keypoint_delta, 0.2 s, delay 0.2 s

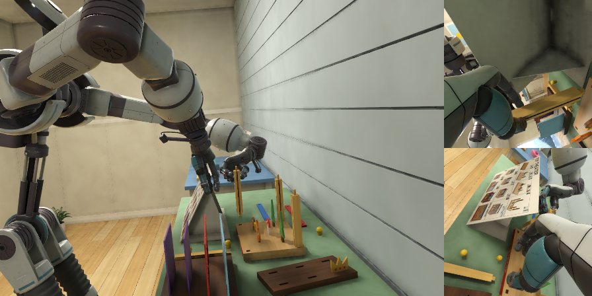R -65 258 1157, 14 97 -18, 20 15 97, 48, tips 22 24 154, 30 92 155, 5 92 155. L 34 272 1386, 3 28 -96, 100 1 4, 19, tips 22 -37 153, 30 -76 154, 6 -77 154. Base. Camera 1252, -1 11 99, 100 9 0

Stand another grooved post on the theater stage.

R500500500499499496500501505t500500500 L499501498485500500514500501t502483496i500511497m500505498 B500500500
